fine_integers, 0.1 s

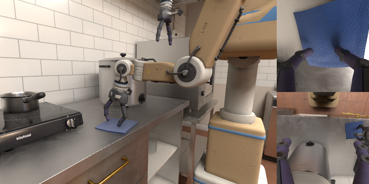R 347 0 1296, 0 0 -100, 0 100 0, 126, tips 0 -74 146, 0 74 147. L 441 279 928, 25 2 -97, -96 -10 -25, 44, tips 0 32 147, 0 -28 147. Camera -11 733 1159, 57 -81 -16, -82 -58 1
34695,-33,129586,5,-31395,32,12610,0,-7438,14612,0,7363,14674,44145,27868,92819,-21847,19765,-2562,4351,0,3233,14669,0,-2778,14671

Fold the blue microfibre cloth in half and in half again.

34719,38,129598,3,-31405,20,12610,0,-7436,14613,0,7360,14675,45547,27975,93710,-22350,20059,-1753,4566,0,3333,14669,0,-2758,14690
